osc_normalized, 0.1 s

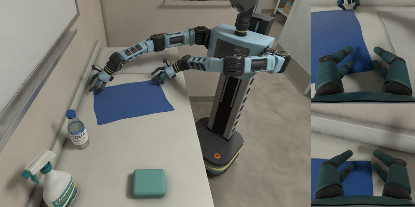R 730 -499 927, 62 -35 -71, -49 -87 0, 46, tips 19 -31 131, 19 31 131, -19 31 131, -19 -31 131. L 413 -311 927, 62 -61 -50, -70 -71 0, 46, tips 19 31 131, 19 -31 131, -19 -30 131, -19 31 131. Camera 1187 422 1657, -55 -51 -66, -69 73 1

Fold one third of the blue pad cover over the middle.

[0.000, 0.000, 0.000, 0.000, 0.000, 0.000, 0.19, 0.000, 0.000, 0.000, 0.000, 0.000, 0.000, 0.000, 0.000, 0.000, 0.000, 0.000, 0.000, 0.000, 0.000, 0.002, 0.000, 0.000, 0.000, 0.17, 0.000, 0.000, 0.000, 0.000, 0.000, 0.000, 0.000, 0.000, 0.000, 0.000, 0.000, 0.000]
